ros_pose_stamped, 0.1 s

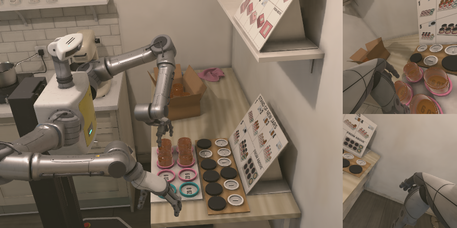R 446 -517 252, 0 0 -100, 99 -17 0, 104, tips 9 -10 133, 25 112 135, 6 113 135, -11 113 131. L 450 57 122, 5 -1 -100, -49 -87 -1, 54, tips 11 -3 134, 16 -99 135, 7 -47 80, -11 -44 71. Base. Camera 539 -1391 1101, -3 86 -50, 100 1 -5
right_pose: {position: {x: 0.4462, y: -0.5165, z: 0.2517}, orientation: {x: -0.766, y: -0.643, z: -0.001, w: 0.001}}
right_gripper: {position: 0.1037}
right_thumb: {thumb_x: 0.0088, thumb_y: -0.0100, thumb_z: 0.1331}
right_index: {index_x: 0.0249, index_y: 0.1123, index_z: 0.1349}
right_middle: {middle_x: 0.0065, middle_y: 0.1127, middle_z: 0.1353}
right_ring: {ring_x: -0.0113, ring_y: 0.1132, ring_z: 0.1313}
left_pose: {position: {x: 0.4499, y: 0.0565, z: 0.1215}, orientation: {x: -0.966, y: 0.256, z: -0.027, w: 0.000}}
left_gripper: {position: 0.0541}
left_thumb: {thumb_x: 0.0108, thumb_y: -0.0030, thumb_z: 0.1340}
left_index: {index_x: 0.0162, index_y: -0.0995, index_z: 0.1354}
left_middle: {middle_x: 0.0071, middle_y: -0.0472, middle_z: 0.0800}
left_ring: {ring_x: -0.0105, ring_y: -0.0437, ring_z: 0.0714}
base: {forward: 0.0000, left: 0.0000, turn_left: 0.000}

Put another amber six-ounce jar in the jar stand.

right_pose: {position: {x: 0.4464, y: -0.5157, z: 0.2520}, orientation: {x: -0.766, y: -0.643, z: -0.001, w: 0.001}}
right_thumb: {thumb_x: 0.0088, thumb_y: -0.0099, thumb_z: 0.1331}
right_index: {index_x: 0.0249, index_y: 0.1122, index_z: 0.1349}
right_middle: {middle_x: 0.0065, middle_y: 0.1127, middle_z: 0.1354}
right_ring: {ring_x: -0.0114, ring_y: 0.1130, ring_z: 0.1314}
left_pose: {position: {x: 0.4565, y: 0.1219, z: 0.1444}, orientation: {x: -0.967, y: 0.254, z: -0.025, w: 0.003}}
left_gripper: {position: 0.0538}
left_thumb: {thumb_x: 0.0108, thumb_y: -0.0023, thumb_z: 0.1339}
left_index: {index_x: 0.0158, index_y: -0.0994, index_z: 0.1355}
left_middle: {middle_x: 0.0071, middle_y: -0.0472, middle_z: 0.0802}
left_ring: {ring_x: -0.0106, ring_y: -0.0437, ring_z: 0.0715}
base: {forward: 0.0000, left: 0.0001, turn_left: 0.000}
